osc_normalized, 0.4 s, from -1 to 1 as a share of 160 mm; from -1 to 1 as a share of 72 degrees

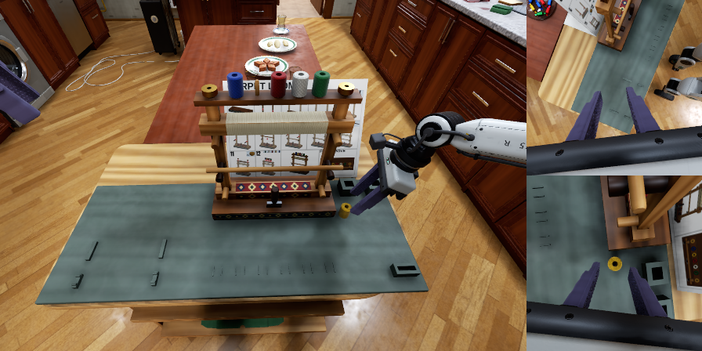R 522 -245 88, 7 30 -95, 97 -23 0, 52. L 443 325 429, 16 -25 -95, -85 -53 0, 44. Base. Head 0 49. Camera 148 0 613, 66 0 -75, 0 -100 0

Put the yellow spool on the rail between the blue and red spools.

[0.012, 0.044, -0.126, 0.000, 0.000, 0.000, 0.19, 0.000, 0.000, 0.000, 0.000, 0.000, 0.000, 0.32, 0.000, 0.000, 0.000, 0.000, 0.000]
